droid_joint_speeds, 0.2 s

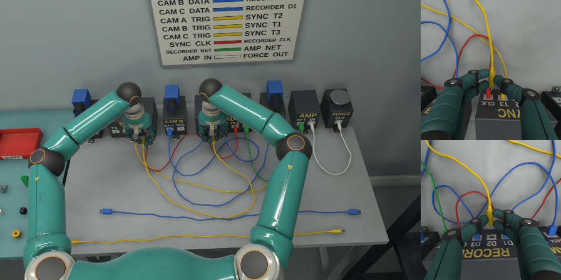R joints 118 54 -75 78 96 -92 -39, 605 -144 870, 0 0 -100, 0 100 0, 6, tips 0 -12 145, 12 10 146, -12 10 147. L joints 112 44 -61 74 86 -101 -36, 604 97 870, 0 0 -100, 0 100 0, 6, tips 0 13 145, 12 -10 146, -12 -10 146. Torso joints 349. Base. Camera -150 -145 1913, 58 1 -81, -3 -100 -3

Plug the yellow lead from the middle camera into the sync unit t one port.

[-0.01, 0.00, 0.00, -0.02, 0.00, 0.00, -0.02, 1.00, 0.000, 0.000, 0.000, 0.000, 0.000, 0.000, 0.000, 0.000, 0.000, 0.01, -0.02, -0.01, -0.03, 0.00, 0.00, -0.01, 1.00, 0.000, 0.000, 0.000, 0.000, 0.000, 0.000, 0.000, 0.000, 0.000, 0.000, 0.021, 0.158, 0.02]
